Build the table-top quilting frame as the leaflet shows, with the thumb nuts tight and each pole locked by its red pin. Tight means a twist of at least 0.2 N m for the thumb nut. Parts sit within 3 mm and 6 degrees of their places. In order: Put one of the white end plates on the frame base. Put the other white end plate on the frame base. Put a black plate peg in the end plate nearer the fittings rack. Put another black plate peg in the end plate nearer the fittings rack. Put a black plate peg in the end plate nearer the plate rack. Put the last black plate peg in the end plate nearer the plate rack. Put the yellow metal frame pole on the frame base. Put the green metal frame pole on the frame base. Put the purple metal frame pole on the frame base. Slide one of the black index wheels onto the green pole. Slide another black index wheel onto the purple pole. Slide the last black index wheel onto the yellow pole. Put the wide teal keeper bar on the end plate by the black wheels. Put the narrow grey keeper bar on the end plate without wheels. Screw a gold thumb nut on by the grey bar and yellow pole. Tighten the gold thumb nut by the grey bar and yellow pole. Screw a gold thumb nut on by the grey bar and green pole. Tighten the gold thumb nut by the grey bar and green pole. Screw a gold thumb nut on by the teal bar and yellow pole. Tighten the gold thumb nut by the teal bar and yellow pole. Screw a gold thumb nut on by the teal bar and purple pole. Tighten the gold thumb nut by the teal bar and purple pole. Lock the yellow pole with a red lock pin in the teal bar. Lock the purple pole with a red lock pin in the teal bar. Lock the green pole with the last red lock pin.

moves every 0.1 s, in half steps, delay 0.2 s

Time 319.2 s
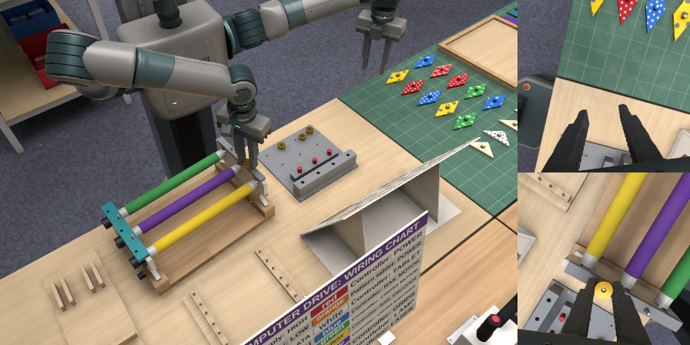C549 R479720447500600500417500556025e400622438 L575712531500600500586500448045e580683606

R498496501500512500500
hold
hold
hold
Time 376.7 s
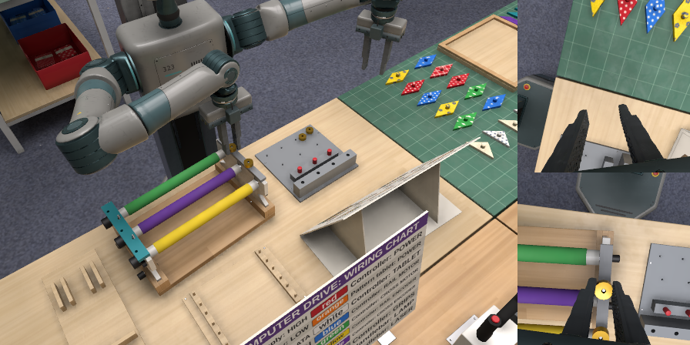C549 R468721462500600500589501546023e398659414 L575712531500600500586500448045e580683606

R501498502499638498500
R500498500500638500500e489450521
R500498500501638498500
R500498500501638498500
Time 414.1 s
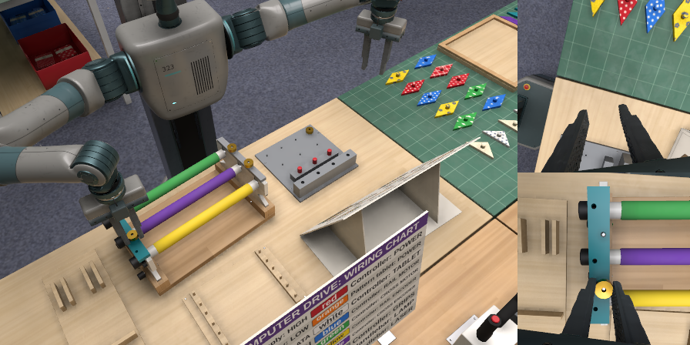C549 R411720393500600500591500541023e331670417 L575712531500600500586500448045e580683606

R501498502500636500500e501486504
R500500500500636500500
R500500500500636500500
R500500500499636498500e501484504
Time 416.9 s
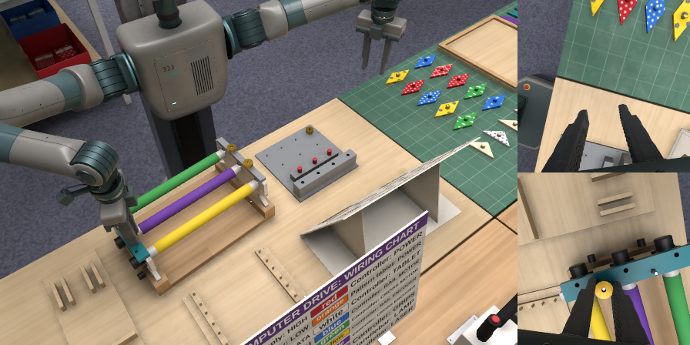C549 R411721393500600500479500598023e331652424 L575712530500600500586500448045e580683606

R498498501500500500514
R498498501500500500511
hold
hold
hold
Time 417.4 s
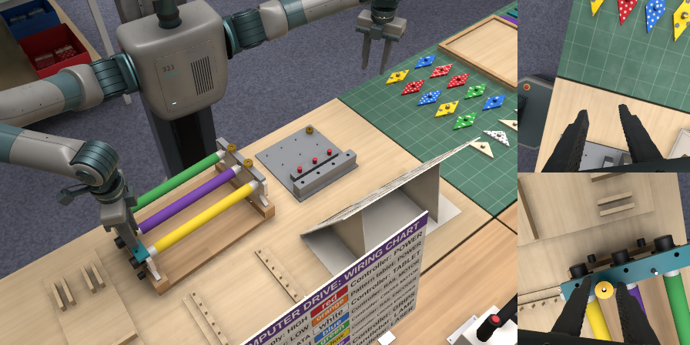C549 R411721393500600500480500598034e331652424 L575712531500600500586500448045e580683606

hold
R499500502500478500500
R499500502500452500500
R498500501500418500500
R498500501500392500500e502514491
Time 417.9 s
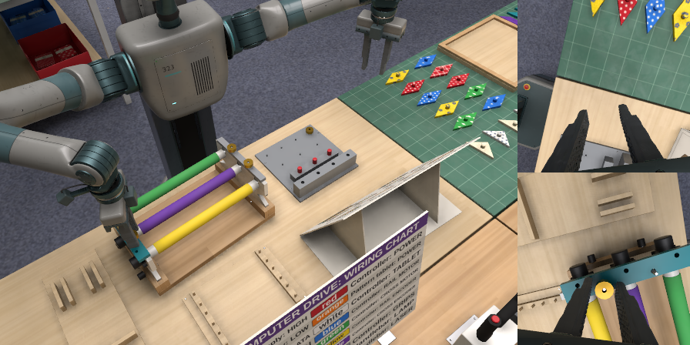C549 R411721393500600500477500597034e331652424 L575712531500600500586500448045e580683606

R498498501500374500500
R498498501498366499500
R498498501499364498500
R498500501500364500500e500520494
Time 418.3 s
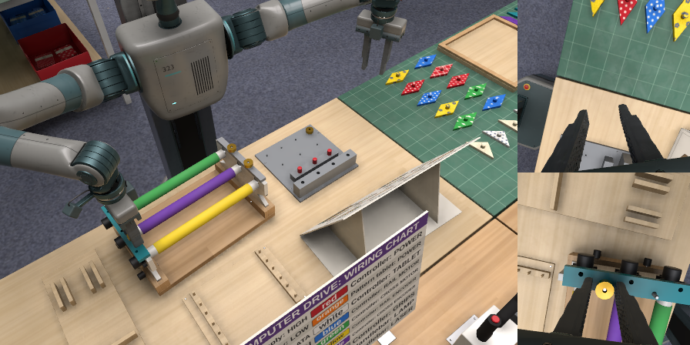C549 R411721393500600501430500571034e331654423 L575712530500600500586500448045e580683606

R498500501500364500500
R498498501500364500500
R498498501500364500500e500516492
R498498501499364498500
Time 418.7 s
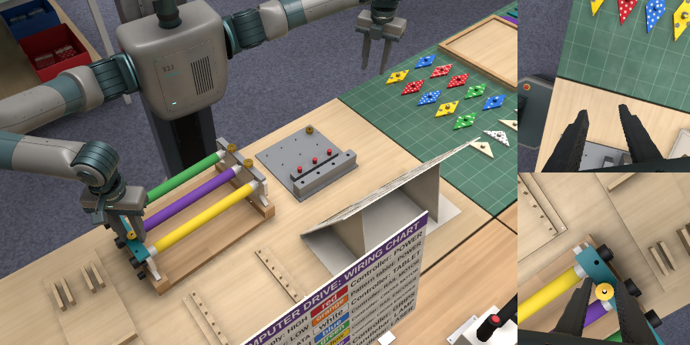C549 R411721393500600500400500501034e331658422 L575712531500600500586500448045e580684606

R499498502499364498500
R497500503500364500500e500518494
R498500501500364500500
R498500501500364500500
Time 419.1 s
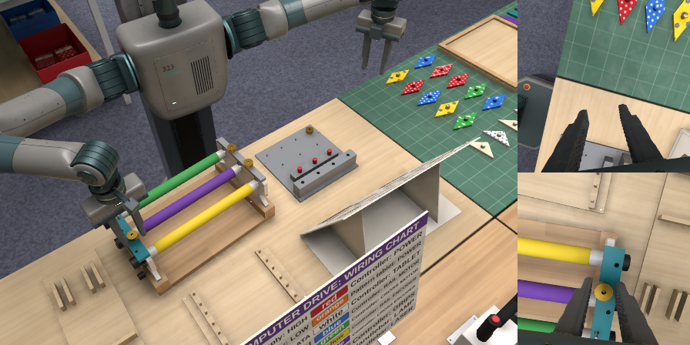C549 R411721393500600500428500430034e331661420 L575712531500600500586500448045e580683606

R498498501500364500500e503514495
R497498503500362500500
R497498503500362500500
R497498503500364500500e500514494
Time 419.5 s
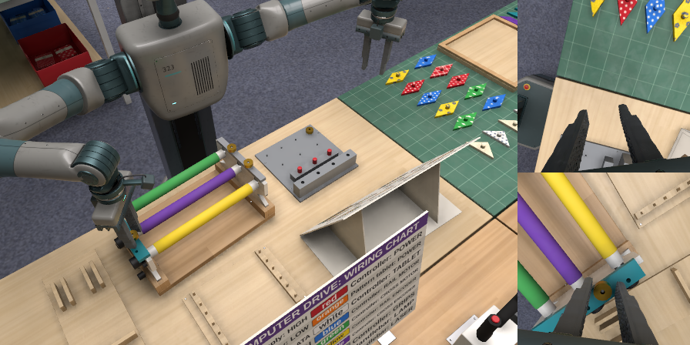C549 R411721393500600500498500400034e331664419 L575712530500600500586500448045e580683606

R498498501500364500500
R498500501500364500500
R499498502500364500500e505514495
R499498502500364500500
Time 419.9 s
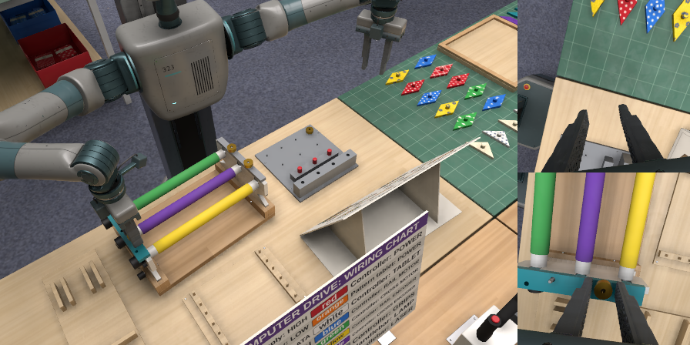C549 R411721393500600500570500428034e331666419 L575712530500600500586500448045e580683606

R499496502500364500500
R499498502500362500500e505512495
R499500502500362500500
R498498501500366500500
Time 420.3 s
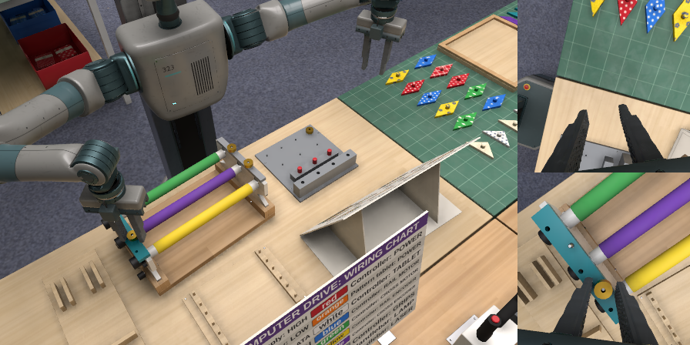C549 R411720393500600500600500499034e331669418 L575712531500600500586500448045e580683606

R498498501500386500500
R498500501500410500500e503506497
R499500502500444500500
hold
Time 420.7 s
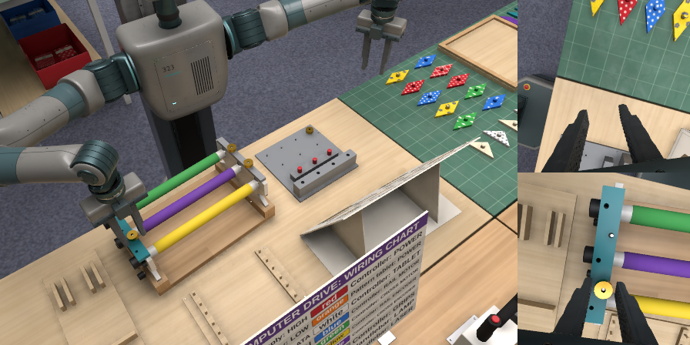C549 R411720393500600500573500568034e331671417 L575712531500600500586500448045e580683606

hold
R498498501
hold
hold
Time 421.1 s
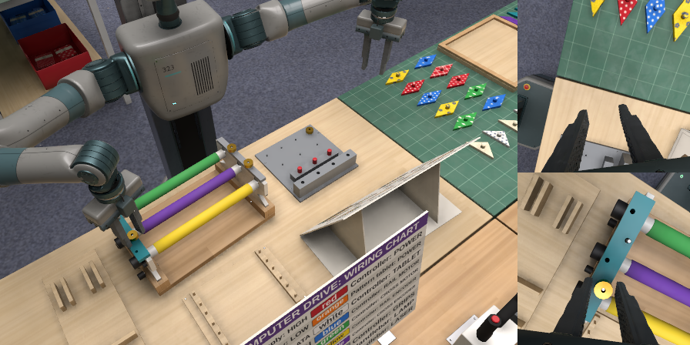C549 R411721393500600500555500584034e331671417 L575712531500600500586500448045e580683606

R498498501500500500466
hold
hold
hold
hold
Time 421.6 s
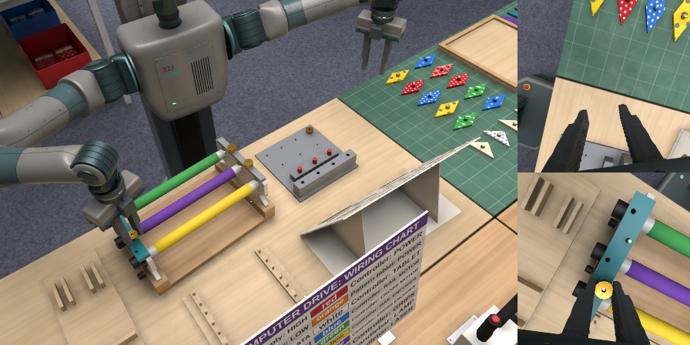C549 R411721393500600500555500584023e331671417 L575712531500600500586500448045e580683606

hold
R499498502500522500500
R498498501500548500500
R498498501500582500500
R499498502500608500500e501488502
R499498502500626500500
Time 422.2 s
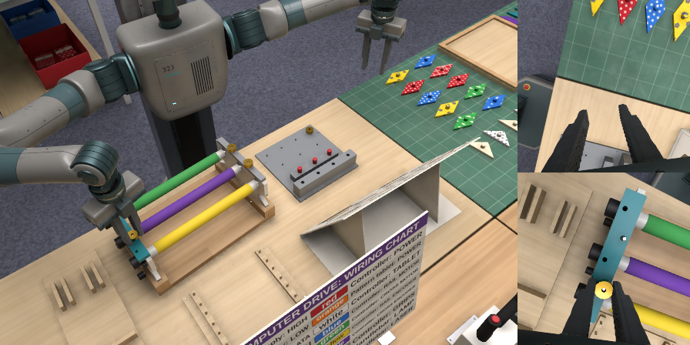C549 R411721393500600500567500574023e331671417 L575712530500600500586500448045e580683606

R499498502500634500500
R499498502500636500500e501486504
R499498502500636500500
R499498502500636500500
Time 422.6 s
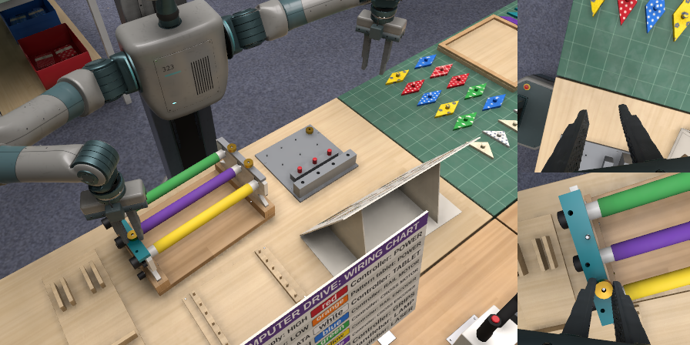C549 R411721393500600500599500513023e331669418 L575712530500600500586500448045e580683606

R499500502500636500500e501486504
R498500501500638500500
R498498501500638500500
R500498500500638500500e503484503
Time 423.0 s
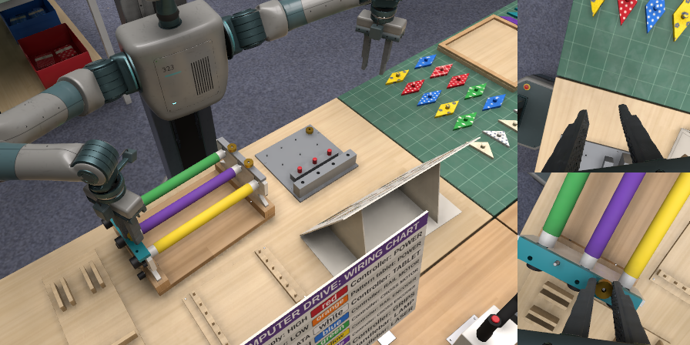C549 R411721393500600500579500439023e331667418 L575712531500600500586500448045e580683606

R500498500500636500500
R500498500500636500500
R500498500500636500500e503482505
R499498498499636498500
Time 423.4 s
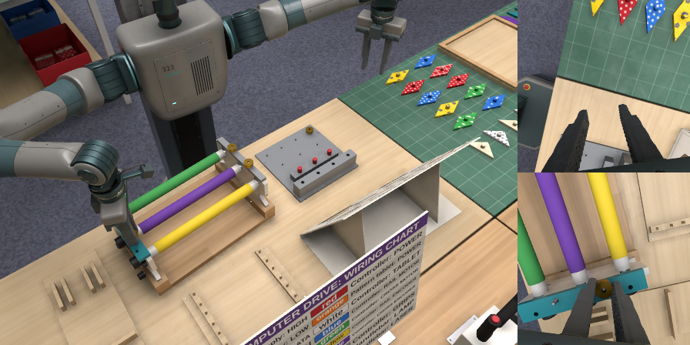C549 R411721394500600500513500401023e331665419 L575712531500600500586500448045e580683606

R499498498499636498500
R499498498500638500500e503480505
R501498498500638500500
R501500498500638500500
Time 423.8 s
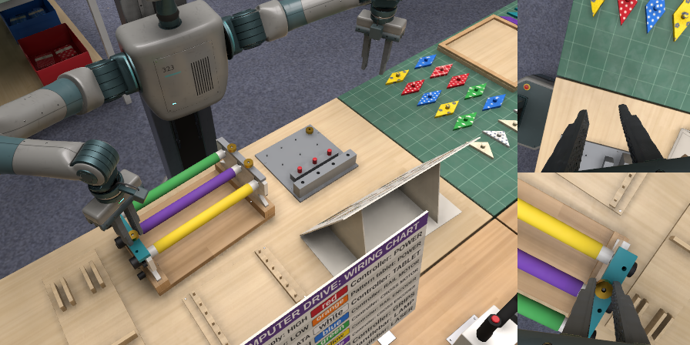C549 R411721394500600500439500421023e330662420 L575712531500600500586500448045e580684605

R499500498500636500500e503480505
R499500498500636500500
R499500498498636501500
R499500498498636501500
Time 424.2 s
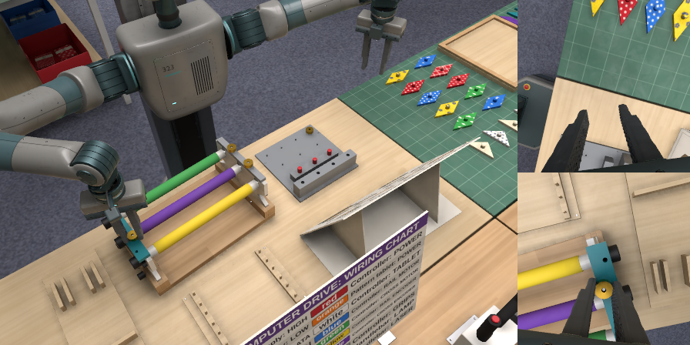C549 R411721394500600501401500487023e331659421 L575712531500600500586500448045e580683605

R499498498498638501500e506476507
R499498498500638500500
R499498498500634500500
R499498498500614500500
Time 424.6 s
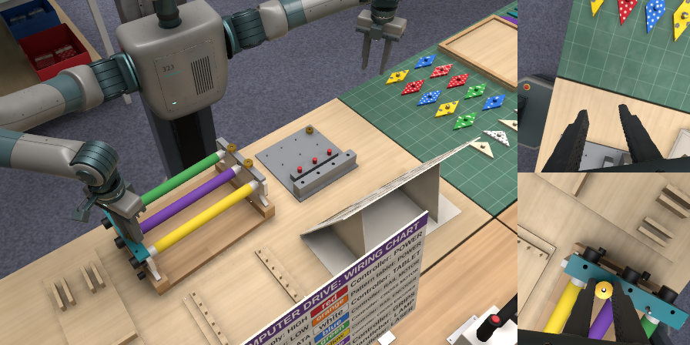C549 R411721394500600500421500561023e330656422 L575712531500600500586500448045e580683606

R499498498501590502500e510480506
R499498498501556502500
hold
R499498498498510501500
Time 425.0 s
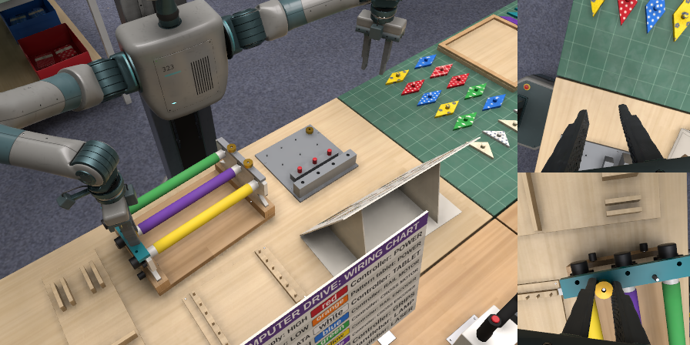C549 R411721393501600500472500596023e331653424 L575712531500600500586500448045e580683606

hold
hold
hold
R498498499500498500514
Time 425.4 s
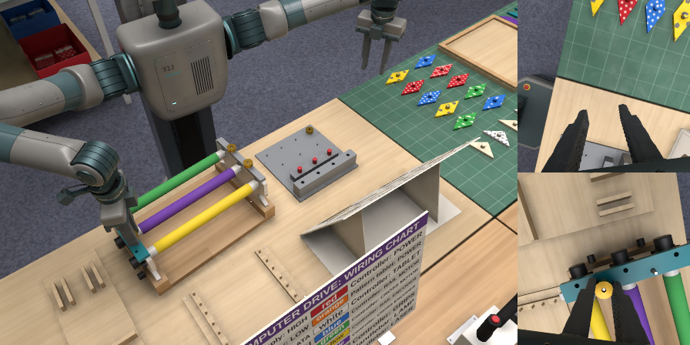C549 R411721393500600500480500598023e331652424 L575712531500600500586500448045e580683606

R498498499500498500511
hold
R499498502
hold
hold
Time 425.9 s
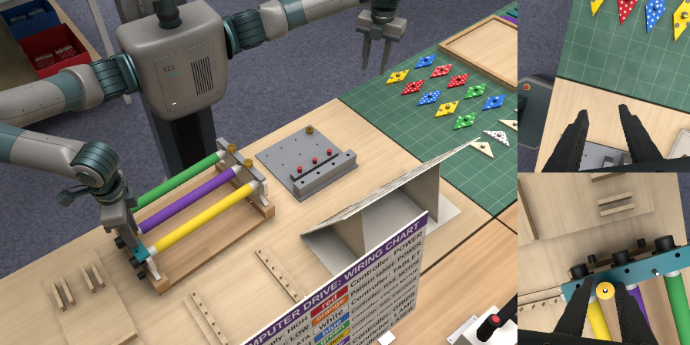C549 R411721393500600501480499598034e331652424 L575712530500600500586500448045e580683606

hold
R498500501498478501500
R498500501500454500500
R498500501500418500500
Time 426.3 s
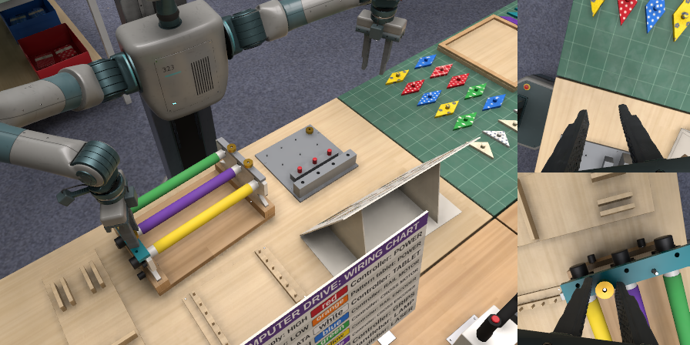C549 R411721393500600501479499598034e331652424 L575712531500600500586500448045e580683606

R499498502500392500500
R497498503499374498500e498520492
R499498502499366498500
R496500501499364498500
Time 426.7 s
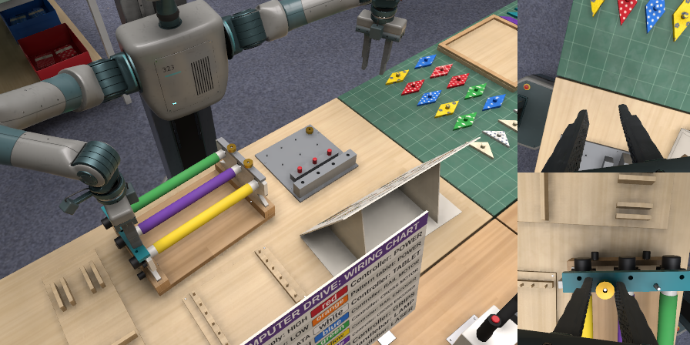C549 R411721393500600500444499583034e331654423 L575712531500600500586500448045e580683606

R498500501500364500500e502518491
R498498501500364500500
R499498502500364500500
R499498502500364500500
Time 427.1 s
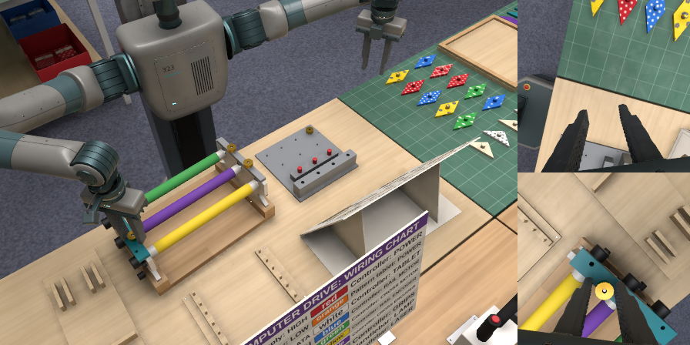C549 R411721393500600500402500521034e331658422 L575712531500600500586500448045e580683606

R499498502499364498500e500516494
R498498501499364498500
R496500501500364500500
R496500501500364500500
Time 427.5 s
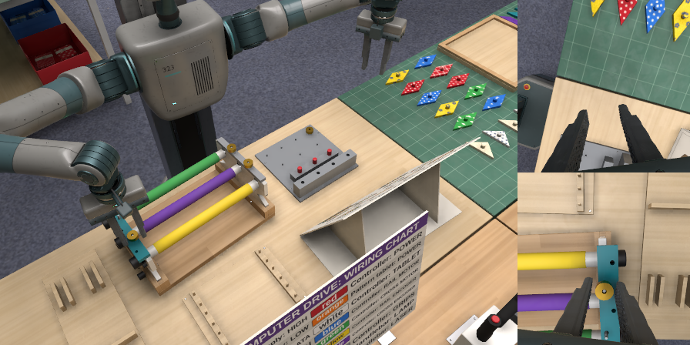C549 R411721393500600500416500446034e331661421 L575712530500600500586500448045e580683606

R498500501500362500500e502516493
R498498501500362500500
R499498502500364500500
R499498502500364500500e502514493
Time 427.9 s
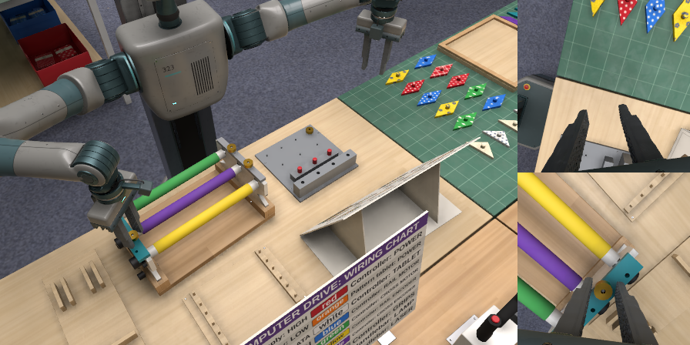C549 R411721393500600500479500402034e331664420 L575712531500600500586500448045e580683606

R498498501500364500500
R498498501500364500500
R499498502500364500500e503514495
R499500502500364500500
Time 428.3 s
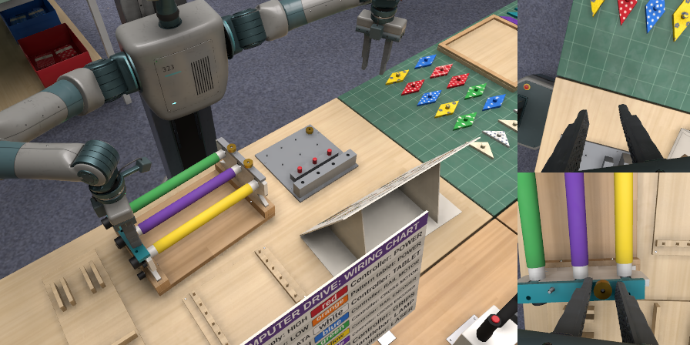C549 R411721393500600500555500416034e331666419 L575712531500600500586500448045e580683606

R497498503500364500500
R497498503500364500500e503512495
R499500502500362500500
R499500502500362500500
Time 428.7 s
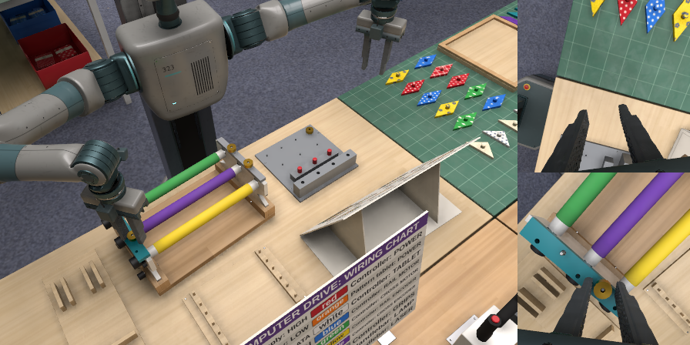C549 R411721393500600500598500479034e331669418 L575712531500600500586500448045e580683606

R498500501500366500500e505512495
R498498501500386500500
R498498501500410500500
R499498502500444500500
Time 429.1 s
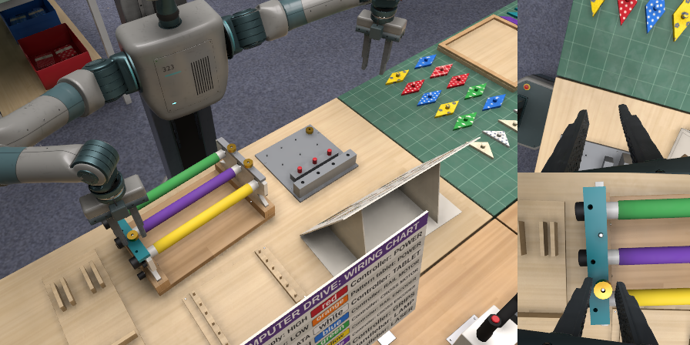C549 R411721393500600500584500555034e331671417 L575712531500600500586500448045e580683606

hold
hold
hold
hold
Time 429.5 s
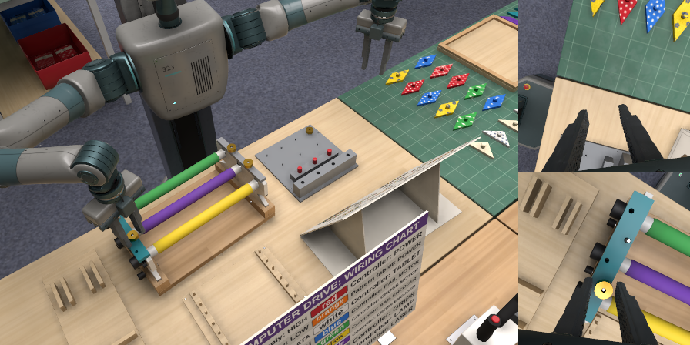C549 R411721393500600500556500583034e331672417 L575712531500600500586500448045e580683606

R498498501500500500466
hold
hold
hold
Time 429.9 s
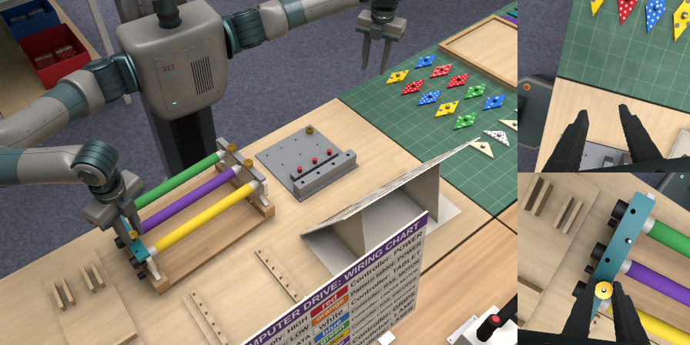C549 R411721393500600500555500584023e331672417 L575712531500600500586500448045e580683606

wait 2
R499498502500522500500
R499498502500548500500
R499498502500584500500e501488502
R498498501500612500500
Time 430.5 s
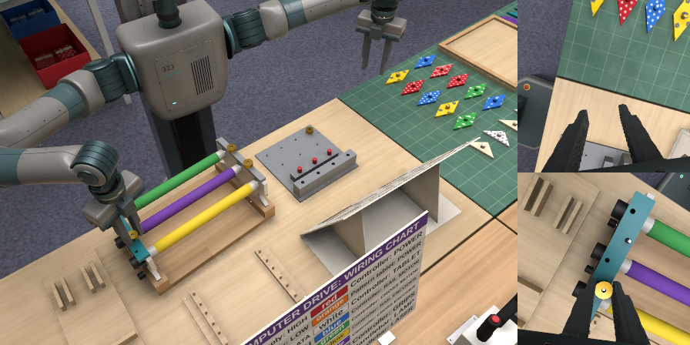C549 R411721393500600500557500582023e331672417 L575712531500600500586500448045e580683606

R498498501500628500500
R500498500500636500500e503486503
R500498500500638500500
R500498500500640500500
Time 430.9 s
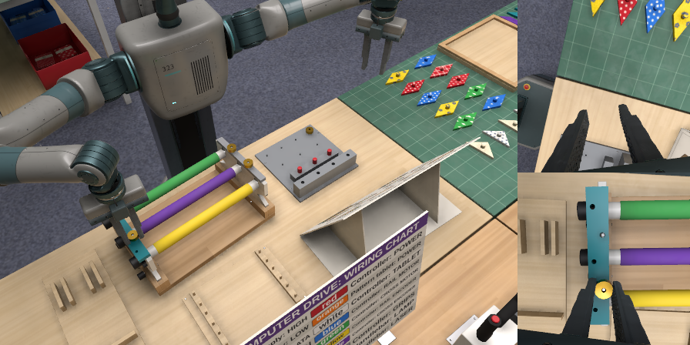C549 R411721393500600500592500540023e331670417 L575712531500600500586500448045e580683606

R500498500500640500500e503484503
R501498502500640500500
R501498502500638500500
R501500502500638500500e501482504
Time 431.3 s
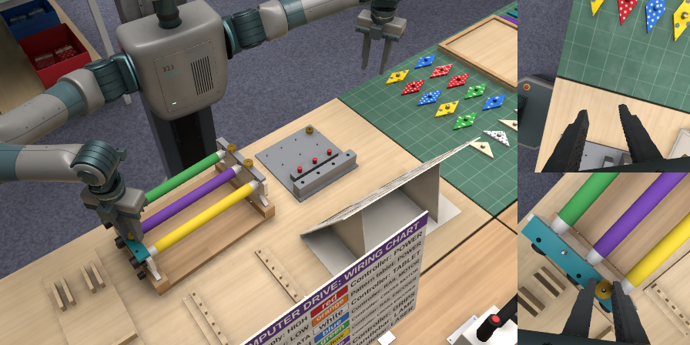C549 R411721393500600500592500462023e331668418 L575712531500600500586500448045e580683606

R500498500500638500500
R500498500500640500500
R500500500500640500500e503484505
R500500500500640500500
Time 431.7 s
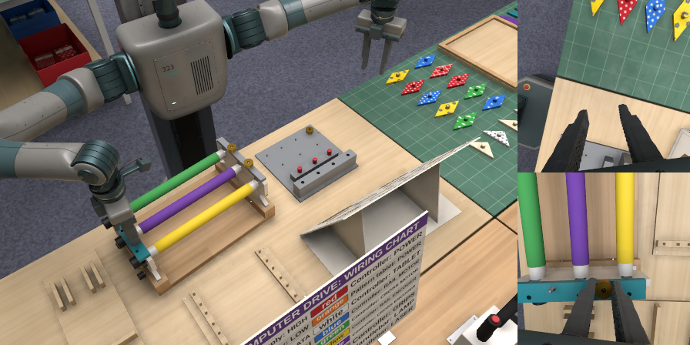C549 R411721394500600500537500407023e331665419 L575712531500600500586500448045e580683606

R499500498499640498500
R499500498499640498500e501482504
R499500498499640498500
R499500498500640500500
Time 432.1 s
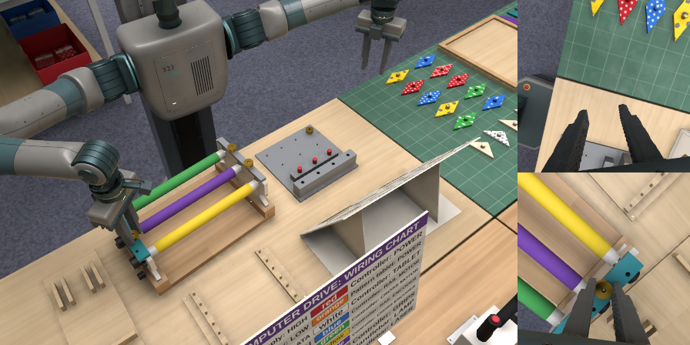C549 R411721394500600500460500409023e331663420 L575712531500600500586500448045e580684605

R499500498500640500500e505480505
R499500498500640500500
R499500498500640500500
R499500498500636500500e506480507
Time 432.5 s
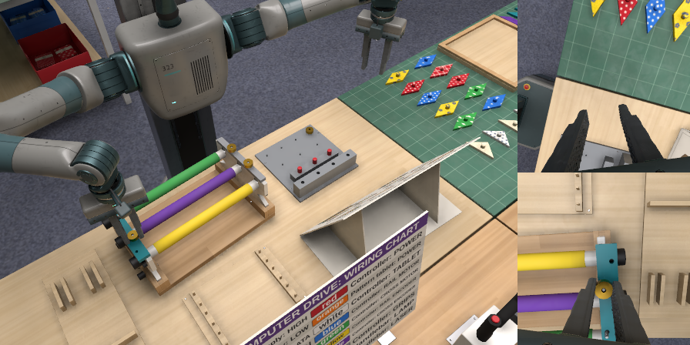C549 R411721394500600500406500465023e330660421 L575712531500600500586500448045e580683606

R499500498500618500500
R499500498500594500500
R499500498498560501500
hold
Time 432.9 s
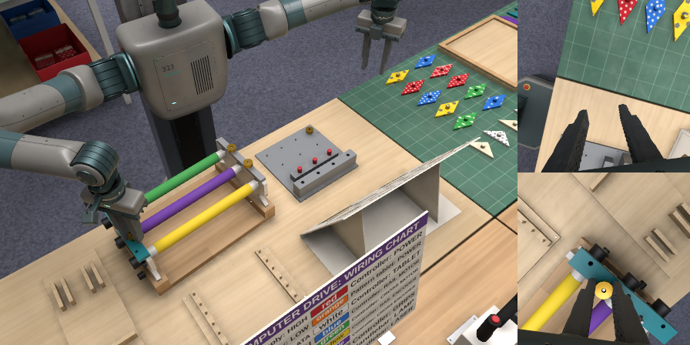C549 R411721394500600501408500539023e331657422 L575712531500600500586500448045e580683606

hold
hold
hold
R499500498500502500514
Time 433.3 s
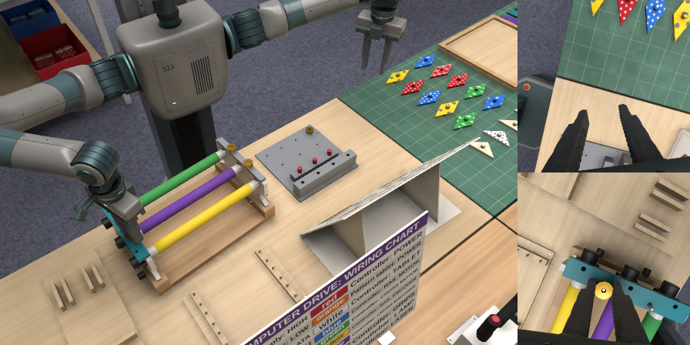C549 R411721394500600500421500561023e331656422 L575712531500600500586500448045e580683606

R499500498500502500512
hold
hold
hold
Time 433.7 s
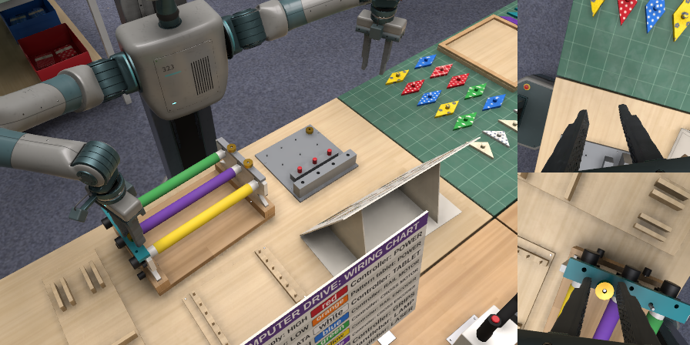C549 R411721393500600500421500562036e331656422 L575712530500600500586500448045e580683606

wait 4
R497500503
hold
hold
R497488503500496500500
R497476503500492500500
R499462502500486500500
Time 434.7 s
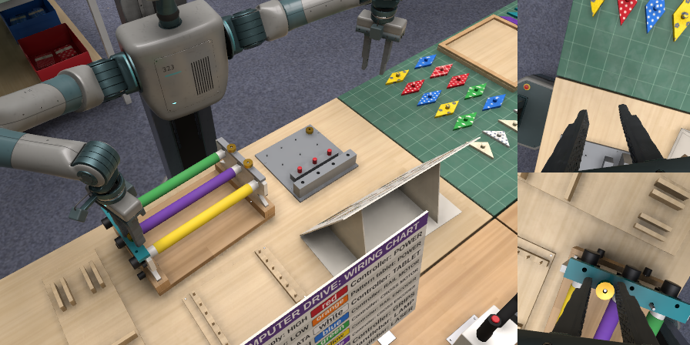C549 R411721393500600500422500562036e331656422 L575712531500600500586500448045e580683606

R501456504500484500500
R503460505500480500500
R504466507500478500500
R504472509500476500500
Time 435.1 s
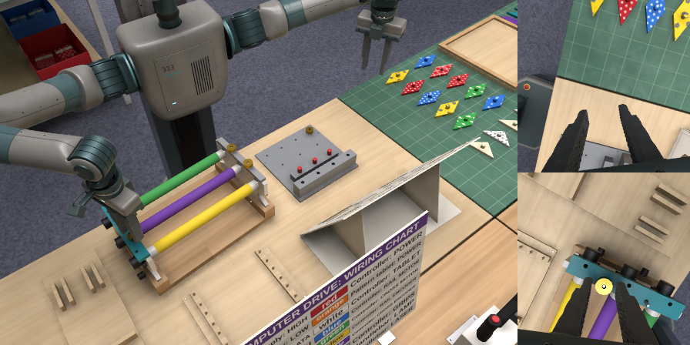C549 R411716393500600500418500557035e331654423 L575712531500600500586500448045e580683606

R504474509500476500500
R504478507500478500500
R503482505500482500500
R501488504500488500500e506490500
